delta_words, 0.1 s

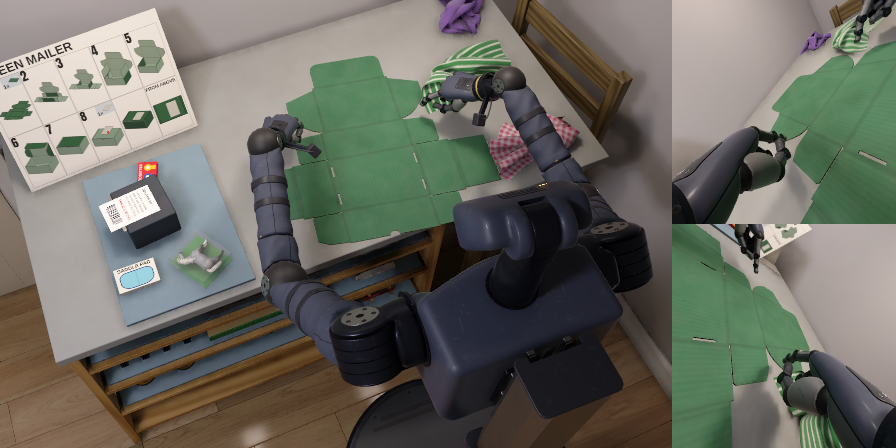R 277 1465 1206, -3 98 18, -87 -12 48, 0, tips 32 78 94, 29 110 121, 5 40 64, -10 38 59, -22 38 54. L -107 1470 1099, 3 99 15, -20 15 -97, 0, tips 33 -78 95, 28 -106 124, 5 -40 64, -10 -37 58, -22 -37 54. Base. Camera 2307, 0 86 52, 100 0 0

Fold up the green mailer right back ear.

R left 3 down 13 away 3t500500501i500501500m500500500r500500500l500500500 L down 20 away 5t500500500i500496497m500500500r500500500l500500500
